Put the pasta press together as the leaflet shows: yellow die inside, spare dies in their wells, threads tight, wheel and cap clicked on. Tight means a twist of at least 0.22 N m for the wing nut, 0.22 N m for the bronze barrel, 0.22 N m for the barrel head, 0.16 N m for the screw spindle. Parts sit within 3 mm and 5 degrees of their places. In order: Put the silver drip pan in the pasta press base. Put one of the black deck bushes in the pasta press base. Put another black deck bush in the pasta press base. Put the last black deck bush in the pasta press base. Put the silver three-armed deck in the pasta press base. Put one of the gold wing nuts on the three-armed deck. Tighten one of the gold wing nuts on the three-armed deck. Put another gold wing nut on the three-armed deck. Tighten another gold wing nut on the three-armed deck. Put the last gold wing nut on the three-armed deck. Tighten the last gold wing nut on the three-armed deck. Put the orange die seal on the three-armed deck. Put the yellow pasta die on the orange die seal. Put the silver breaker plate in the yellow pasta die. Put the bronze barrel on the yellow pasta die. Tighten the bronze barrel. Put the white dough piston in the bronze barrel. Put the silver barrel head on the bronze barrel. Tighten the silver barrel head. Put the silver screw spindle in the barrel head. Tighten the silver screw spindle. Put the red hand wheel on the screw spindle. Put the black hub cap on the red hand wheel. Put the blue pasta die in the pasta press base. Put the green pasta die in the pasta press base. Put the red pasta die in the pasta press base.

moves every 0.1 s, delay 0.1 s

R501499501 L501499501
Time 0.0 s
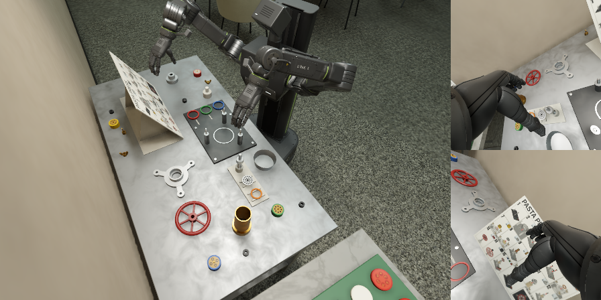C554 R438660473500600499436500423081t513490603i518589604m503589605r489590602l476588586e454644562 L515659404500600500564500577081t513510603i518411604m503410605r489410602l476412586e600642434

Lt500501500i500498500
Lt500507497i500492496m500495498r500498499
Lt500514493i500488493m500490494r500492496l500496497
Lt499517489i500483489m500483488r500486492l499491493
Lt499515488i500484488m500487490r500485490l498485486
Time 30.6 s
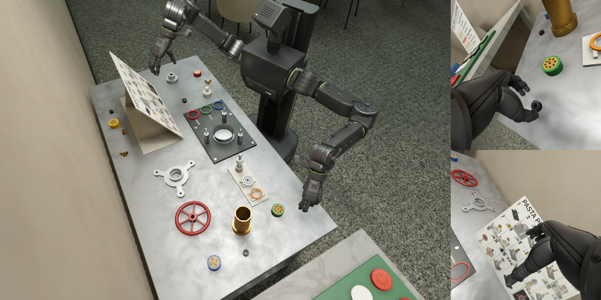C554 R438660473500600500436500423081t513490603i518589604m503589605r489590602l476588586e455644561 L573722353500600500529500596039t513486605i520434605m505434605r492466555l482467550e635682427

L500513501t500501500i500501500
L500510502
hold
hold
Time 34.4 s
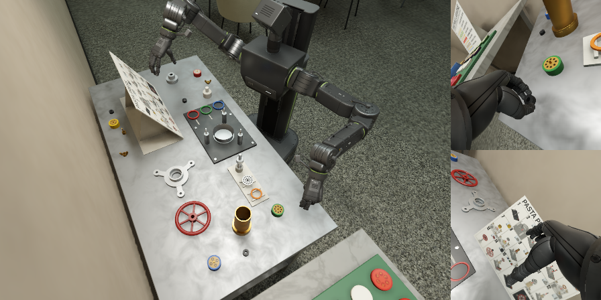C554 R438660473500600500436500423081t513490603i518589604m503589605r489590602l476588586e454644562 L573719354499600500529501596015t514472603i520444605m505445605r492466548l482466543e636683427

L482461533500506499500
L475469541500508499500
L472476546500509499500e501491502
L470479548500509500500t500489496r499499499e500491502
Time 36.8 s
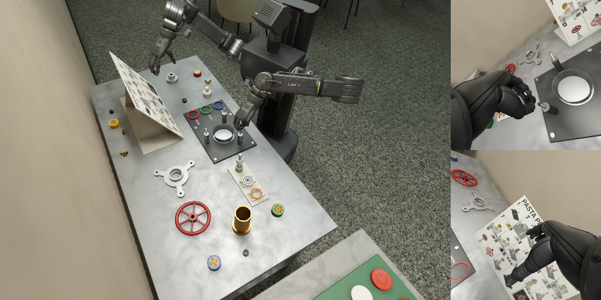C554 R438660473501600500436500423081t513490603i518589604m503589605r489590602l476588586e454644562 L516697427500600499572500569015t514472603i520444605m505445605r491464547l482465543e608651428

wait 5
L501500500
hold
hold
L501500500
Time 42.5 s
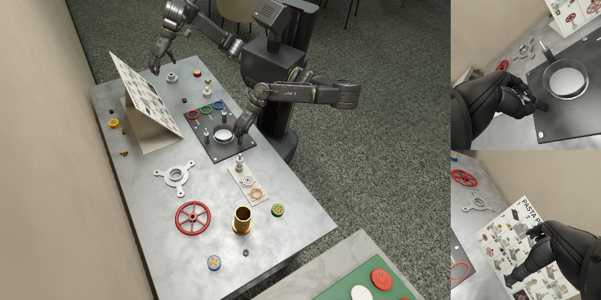C554 R438660473501600500436500423081t513490603i518589604m503589605r489590602l476588586e454644562 L516709428499600500573500569020t514475604i520442606m505443605r491464547l482465543e607655425

Ll500502504
Lr500501505l500501503
Lt499503500l501502503
Lr500500503l501501502
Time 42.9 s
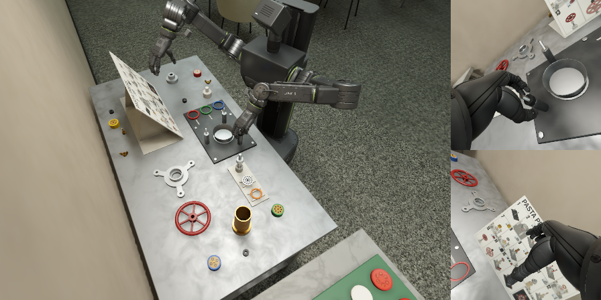C554 R438660473501600500436500423081t513490603i518589604m503589605r489590602l476588586e454644562 L516709428499600500573500569037t513484604i520435605m505436605r491465550l481467546e607655425

L500498500l501501502
L500492500r500500502
L500485500t500501500m501499500l500500501
L500476501l500500501
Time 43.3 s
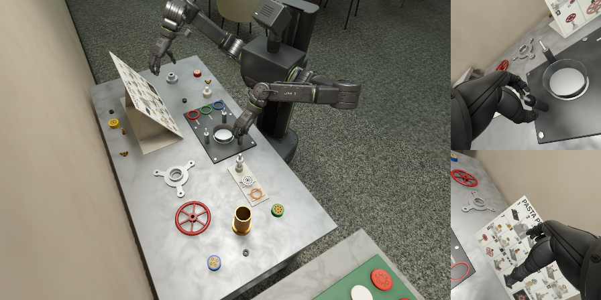C554 R438660473501600500436500423081t513490603i518589604m503589605r489590602l476588586e454644562 L516709428499600500573501569038t513486604i520435605m505436605r491465553l482468548e607654425

L500470500t500501500i500499500r500500501
L500465496500502500500
L500463491500503500500t500501500m500499500r500501501l500499501
L501463485500504500500
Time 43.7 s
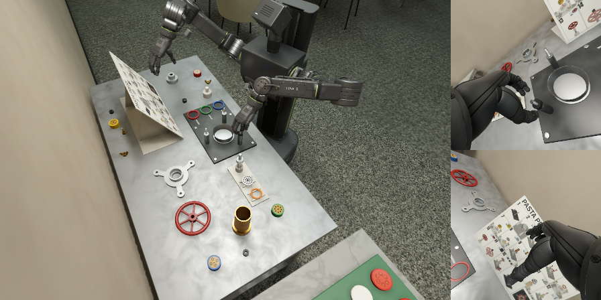C554 R438660473501600500436500423081t513490603i518589604m503589605r489590602l476588586e454644562 L516701428499600500573501568040t513487604i520434605m506435605r491466555l482468549e608652427

L502464481500504500500t500502500i500499500m500498500e504496504
L501468480500505500500t500501500
L501472481500504500500t500501500
L500479485499504500500
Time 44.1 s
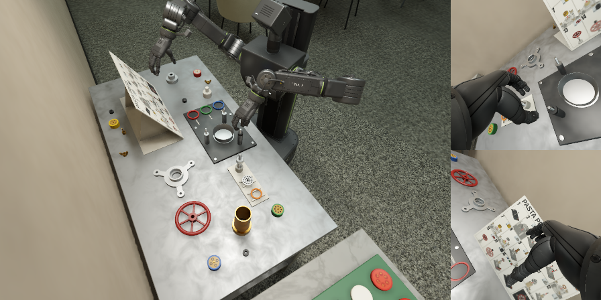C554 R438660473501600500436500423081t513490603i518589604m503589605r489590602l476588586e454644562 L516688421500600500576500564043t513488604i520433605m506433605r491467556l482467550e609651428

L500485489
L500491494499502500500
hold
hold
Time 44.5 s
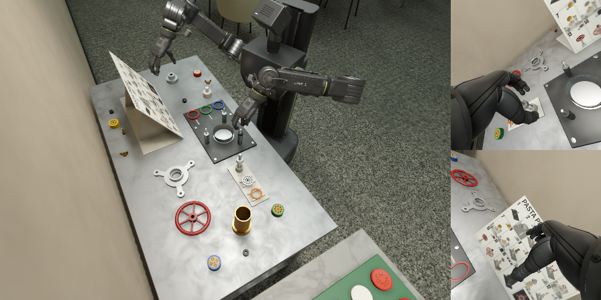C554 R438660473501600500436500423081t513490603i518589604m503589605r489590602l476588586e454644562 L516684418500600500578500562043t512488604i520433605m506433605r491467556l482467550e609651428

hold
hold
B502503498
B505512494
B511524489
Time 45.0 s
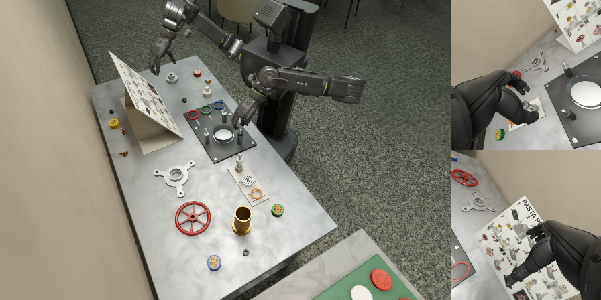C554 R438660473501600499436500423081t513490603i518589604m503589605r489590602l476588586e454644562 L516683418500600499579501562043t512488604i520433605m506433605r491467556l482467550e609651427

B517536483
B522546478
B526554474
B528558472
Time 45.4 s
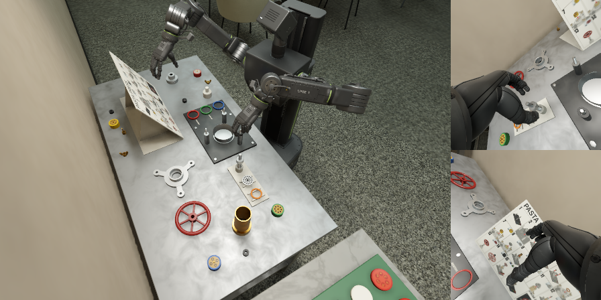C554 R442660464501600500432500427081t513490603i518589604m503589605r489590602l476588586e465644549 L517684404500600499582500557043t512488604i520433605m506433605r491467556l482467550e611651406

B529560471
B529559471
B527556472
L501499501 B524550476
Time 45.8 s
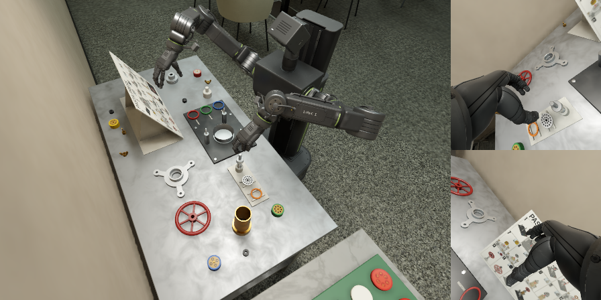C554 R447660451500600499427500432081t513490603i518589604m503589605r489590602l476588586e474644537 L517683386500600499586500551043t512488604i520433605m506433605r491467556l482467550e610651384

B520542480
B515532485
B509520490
hold
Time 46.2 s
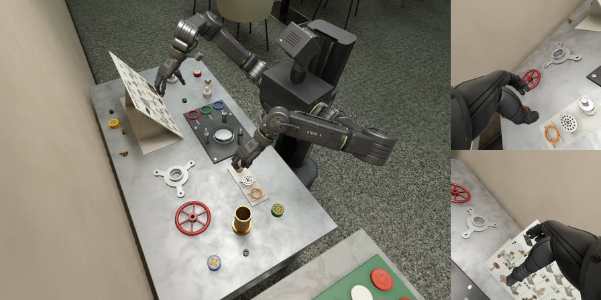C554 R450660439500600500423500437081t513490603i518589604m503589605r489590602l476588586e482644524 L516684370500600500589500546043t512488604i520433605m506433605r491467556l482467550e609651364

hold
hold
hold
hold
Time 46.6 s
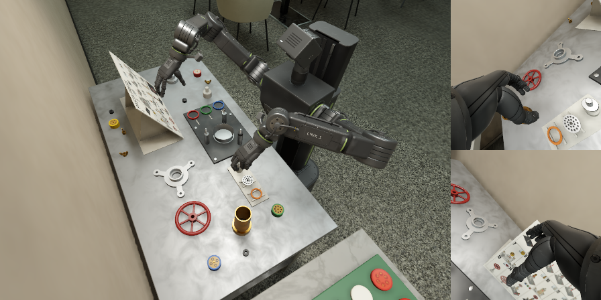C554 R450660440500600499422500437081t513490603i518589604m503589605r489590602l476588586e483644523 L516683370500600499589501545043t512488604i520433605m506433605r491467556l482467550e609651362

hold
hold
L501499493500501500500
L501500482500502500500
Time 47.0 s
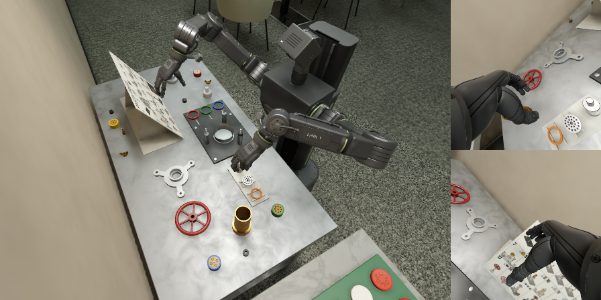C554 R450660439500600499422500437081t513490603i518589604m503589605r489590602l476588586e483644523 L516683369500600499589500545043t512488604i520433605m506433605r491467556l482467550e609651361

L503501469500504500500
L504501460500505500500
L505501452500506500500
L504500447500507500500
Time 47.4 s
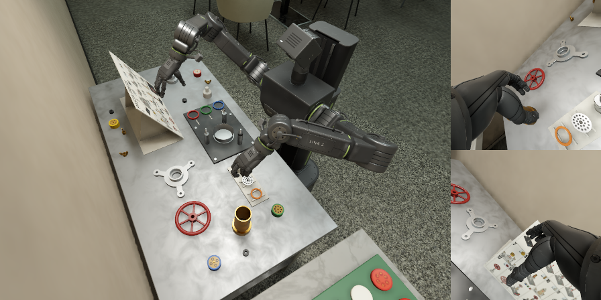C554 R450660439500600499422500437081t513490603i518589604m503589605r489590602l476588586e483644523 L516684362500600500591500542043t513488604i520433605m506433605r491467556l482467550e610654360

L502500444499507501500e499513493
L501500443499507501500
L501500442499507501500
L502500443499507500500
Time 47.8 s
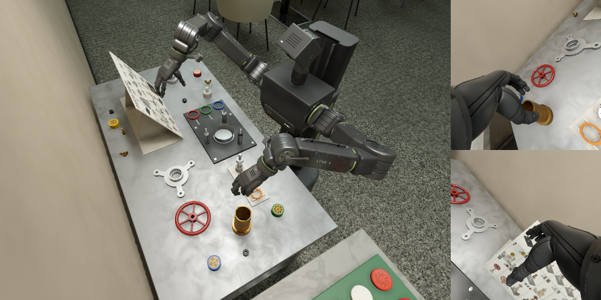C554 R450660439500600499422500437081t513490603i518589604m503589605r489590602l476588586e483644523 L516684342500600500594500534043t513488604i520433605m506433605r491467556l482467550e610660357

L503501443499508500500
L503503443499508500500
L503511446499508500500
L503521450499509501500
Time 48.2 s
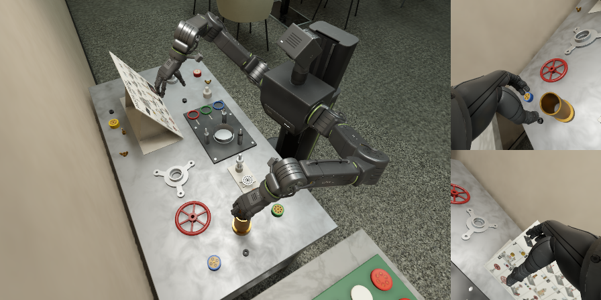C554 R450660439500600499422500437081t513490603i518589604m503589605r489590602l476588586e483644523 L516684326500600500596500527043t513488604i520433605m506433605r491467556l482467550e606663355

L502534459499509501500e482518494
L501545468499508501500
L501552479499505500500
L501555488499503500500
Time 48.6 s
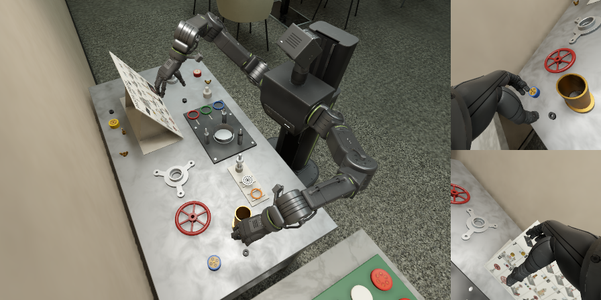C554 R450660439500600499422500437081t513490603i518589604m503589605r489590602l476588586e483644523 L517695311499600500599501517043t513488604i520433605m506433605r491467556l482467550e600670353

L502552494
L502546499
L502536501
L501527502e503509498
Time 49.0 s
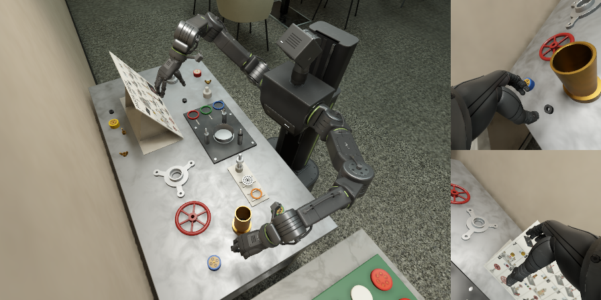C554 R450660439500600499422500437081t513490603i518589604m503589605r489590602l476588586e483644523 L517710308499600499599501515043t513488604i520433605m506433605r491467556l482467550e601676351

L501516501e500504499
hold
hold
hold
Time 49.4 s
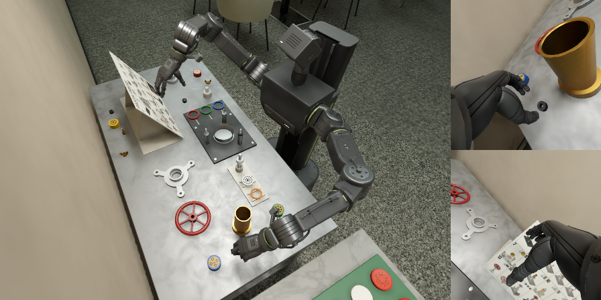C554 R450660439500600499422500437081t513490603i518589604m503589605r489590602l476588586e483644523 L517717308499600499599501515043t513488604i520433605m506433605r491467556l482467550e602678351

hold
hold
L500499502
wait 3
L501502502
L502505502t500499500i500501500m500501500
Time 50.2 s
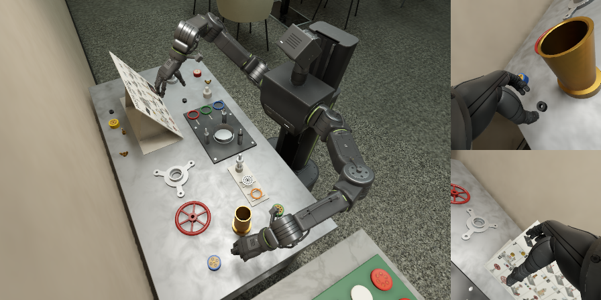C554 R450660439500600499422500437081t513490603i518589604m503589605r489590602l476588586e483644523 L517717308499600499599501515043t513488604i520433605m506433605r491467556l482467550e603678351

L503509503501501500500t500495500i500502500r500500499l500500499
L504512503t500498500r501500500l501500500
L503516503t500496500m500501500
L502517503t500493499i500504500m499504500r500499498l500500499
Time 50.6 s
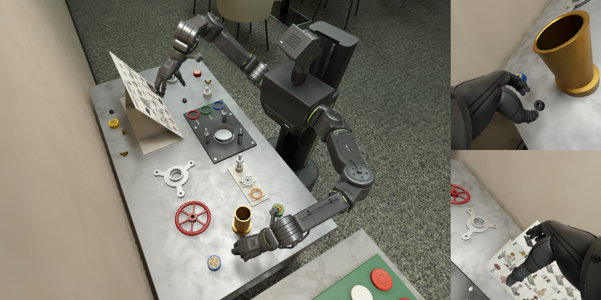C554 R450660439500600499422500437081t513490603i518589604m503589605r489590602l476588586e483644523 L518720309499600500599501514039t513486604i520435605m506433605r492467555l482467550e603679350

L501517502t500500501i500500501m500500501r499500500l500501500
L501515502t500496500i500503500m500502500l500500499
L501512501t500503500i500499500m500501500r500500501l500500501
L501509501t500502500
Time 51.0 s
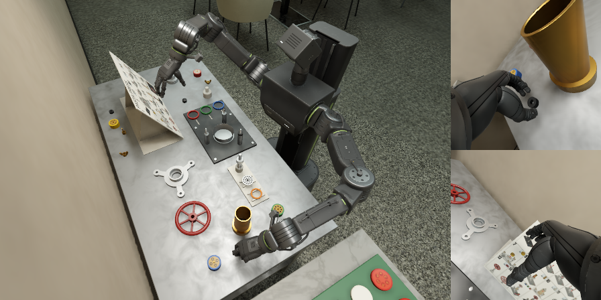C554 R450660439500600499422500437081t513490603i518589604m503589605r489590602l476588586e483644523 L518725309499600500599501514035t513483605i520436605m505435605r491466555l482467550e604681350

Li500499500
hold
hold
hold
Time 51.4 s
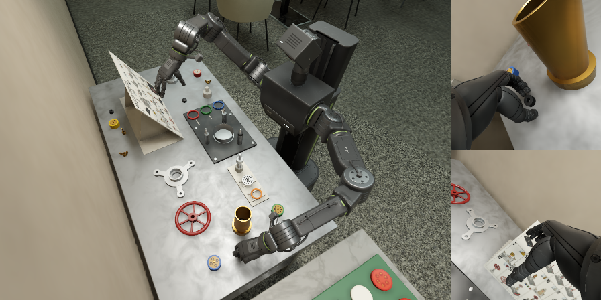C554 R450660439500600499422500437081t513490603i518589604m503589605r489590602l476588586e483644523 L518728310499600500599501514036t512485605i520436605m505436605r492466555l482467550e605682350

Lt500494500i500505500m500505500
Lt500488500i500511500m500511500
Li500511500m500511500
Lt500495499i500502500m500502500l500500499
Lt501491497i499503499m500503499r500500498l500500498
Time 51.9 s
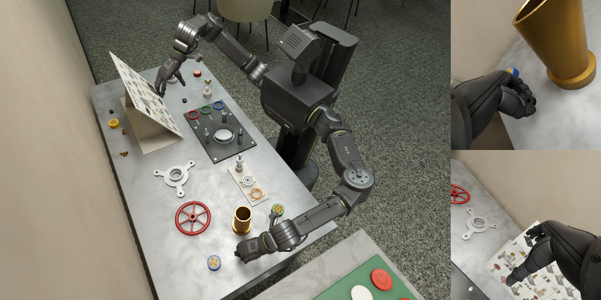C554 R450660439500600499422500437081t513490603i518589604m503589605r489590602l476588586e483644523 L518728309499600500599501514018t512476605i520445605m505445605r492466555l482467550e605682350

Lt502486495i499505498m500505497
Li499507498m500507497r500500497l501500498
Lt501489497i499507498l501499498
Lr500500498
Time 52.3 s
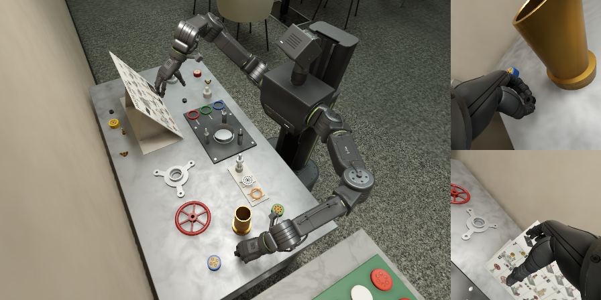C554 R450660439500600499422500437081t513490603i518589604m503589605r489590602l476588586e483644523 L518728309499600500599501514015t513473603i520445605m505445604r492466553l482467548e605682350

Lr500500498l500500498
Lr500500498l500500498
hold
Lr500500498l500500498
hold
L501498501
L500490501t500489496r500499498l500499499
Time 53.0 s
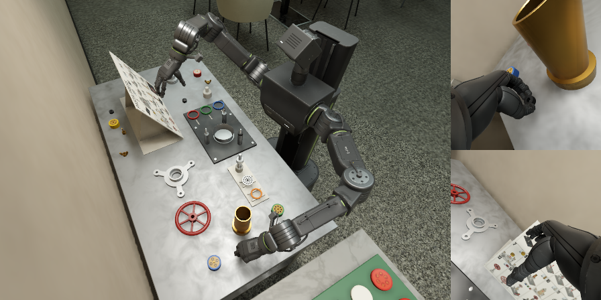C554 R450660439500600499422500437081t513490603i518589604m503589605r489590602l476588586e483644523 L518728309499600500599501514015t513473604i520445605m505446604r492466549l482466544e605682350

L500479501
L500467501
L500458500e494482503
L500450500
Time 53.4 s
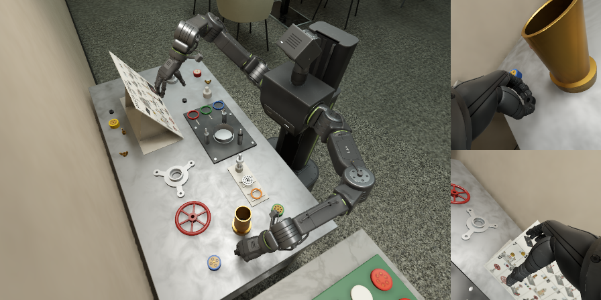C554 R450660439500600500422500437081t513490603i518589604m503589605r489590602l476588586e483644523 L518723309499600500599501514015t512473604i520446605m505446604r492465548l482466543e604681350

L500444501
L499441502
L498440505500499500500
L494445515
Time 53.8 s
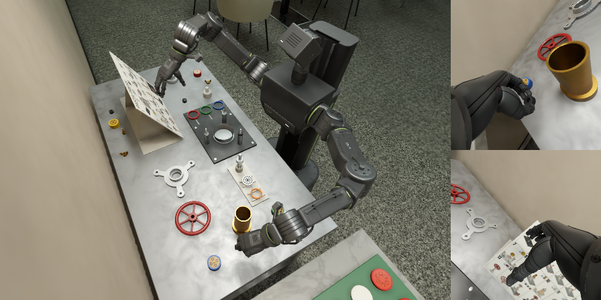C554 R450660439500600499422500437081t513490603i518589604m503589605r489590602l476588586e483644523 L518704309499600500599501514015t512473603i520446605m505446604r492465548l482465543e601673352

L491454527e494476508
L487469541
L485482550
L483491555
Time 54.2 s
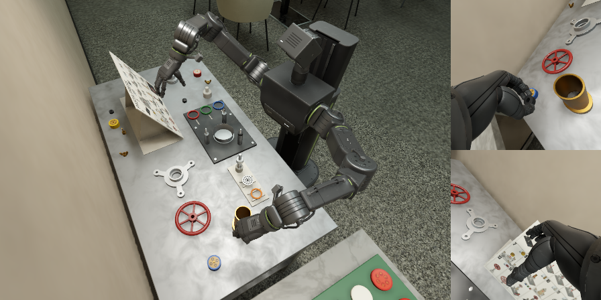C554 R450660439500600499422500437081t513490603i518589604m503589605r489590602l476588586e483644523 L515691318499600500599501515015t512473603i520446605m505446604r492465548l482465543e601666354

L481495556500500500500
L480497556e499489505
L480498557e495487506
L480498558e493486507
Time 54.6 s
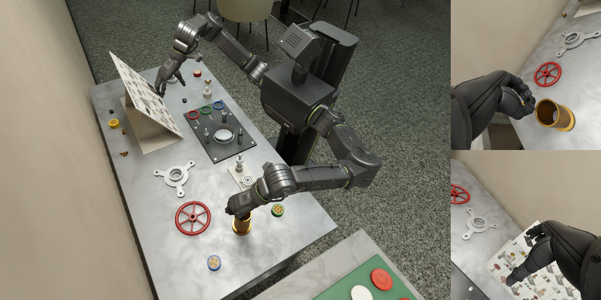C554 R450660439500600500422500437081t513490603i518589604m503589605r489590602l476588586e483644523 L509689335499600500599501515015t512473603i520446605m505446604r492465548l482465543e602663355

L481498559e490486507
L481498559e487486508
L481498558e484486509
L481499558e482485510
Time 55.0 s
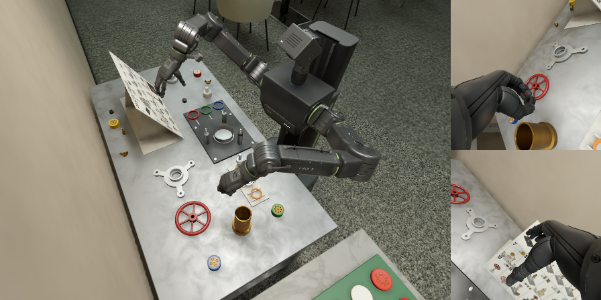C554 R450660439500600499422500437081t513490603i518589604m503589605r489590602l476588586e483644523 L503689351500600500599500515015t512473603i520446605m505446604r492465548l482465543e600659357

L481499558
L482499558
L482500559
L482500558t502489497r500499499l500499499e474483517
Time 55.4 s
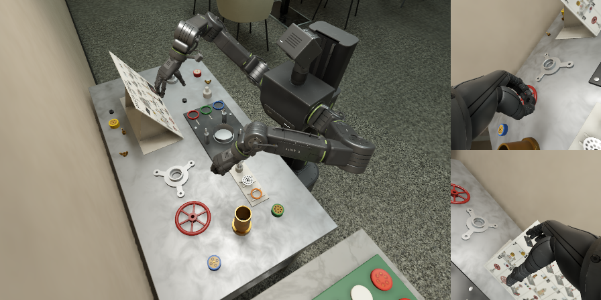C554 R450660439500600499422500437081t513490603i518589604m503589605r489590602l476588586e483644523 L497688369500600500599500515015t512473603i520446605m505446604r492465548l482465543e594654361

L482500558e473482519
L482500558e472482521
L483501558e471484522
L483501558e470485524
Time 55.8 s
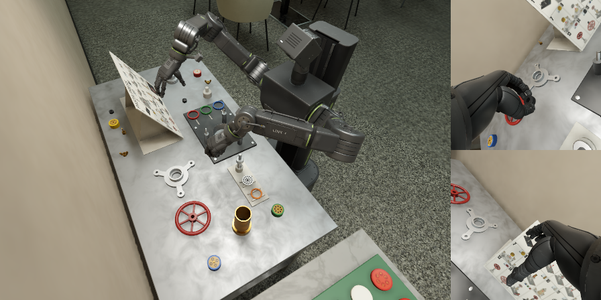C554 R450660439500600499422500437081t513490603i518589604m503589605r489590602l476588586e483644523 L492689388500600500599500515015t513473604i520446605m505446604r492464547l482465542e586649366

L483501558e469486527
L483501558e468487529
L483501557e468489531
L482502556e468491532
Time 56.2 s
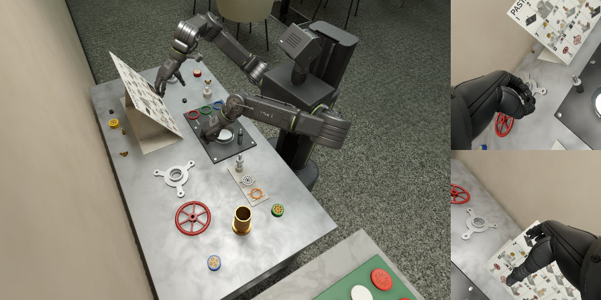C554 R450660439500600499422500437081t513490603i518589604m503589605r489590602l476588586e483644523 L486689406500600500599500515015t513473604i520446605m505446604r492464547l482465542e577644375

L483505554e469493532
L486513545
L491522534
L495526520
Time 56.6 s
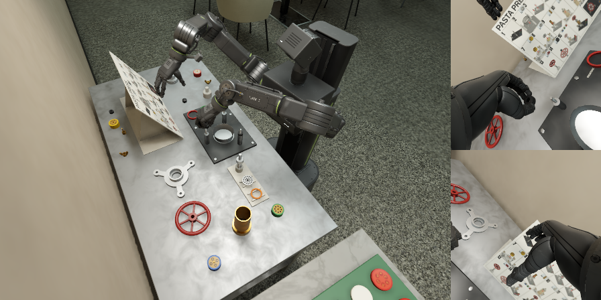C554 R450660439500600499422500437081t513490603i518589604m503589605r489590602l476588586e483644523 L480691423500600500599500515015t513473604i520446605m505446604r492464547l482465542e567641385

L499524510
L500515503
L501508501
hold
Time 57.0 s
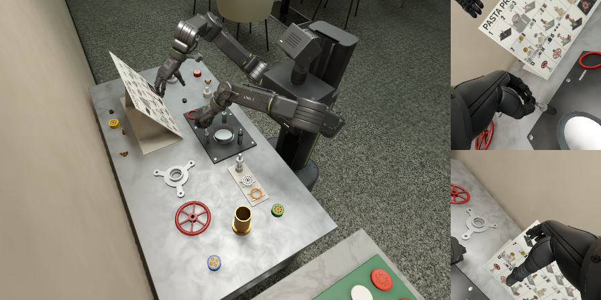C554 R450660439500600499422500437081t513490603i518589604m503589605r489590602l476588586e483644523 L479698428500600500599500515015t513473604i520446605m505446604r492464547l482465542e563642387

hold
hold
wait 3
L502499498
hold
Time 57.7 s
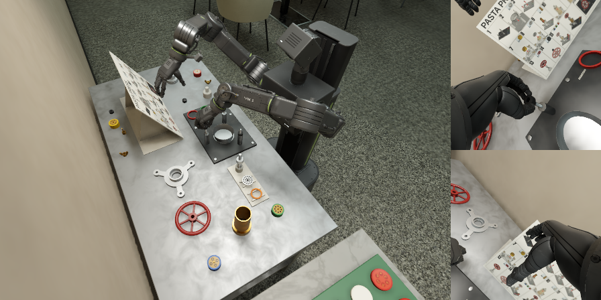C554 R450660439500600499422500437081t513490603i518589604m503589605r489590602l476588586e483644523 L479699428500600500599500515015t513473604i520446605m505446604r492464547l482465542e563642387

hold
hold
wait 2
L502500501t500490497i500506498m499506498r499499500
L503500502
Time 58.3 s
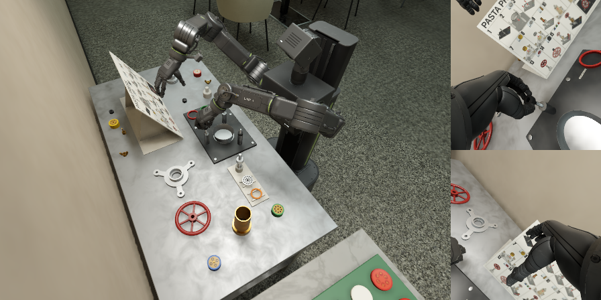C554 R450660439500600499422500437081t513490603i518589604m503589605r489590602l476588586e483644523 L479699428500600500599500515015t513473604i520446605m505446604r492464547l482465542e563642387

L503501502
L503502502
L502503501
L502503501
